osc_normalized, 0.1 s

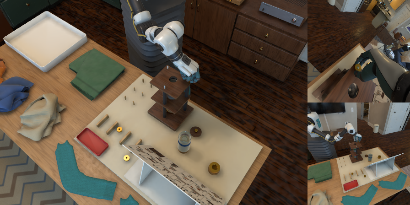R 611 -192 287, 0 0 -100, 80 60 0, 18, tips 13 31 124, 24 64 125, 6 66 125, -10 41 58, -21 41 53. Base. Camera 1193 -683 1199, -50 27 -83, 51 86 -3

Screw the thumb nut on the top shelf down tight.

[0.000, 0.000, 0.000, -0.002, 0.003, -0.220, 0.92, 0.000, 0.000, 0.000, 0.000, 0.000, 0.000, 0.000, 0.000, 0.000, 0.000, 0.000, 0.000, -0.001, 0.001, -0.006, 0.000, 0.000, 0.000]
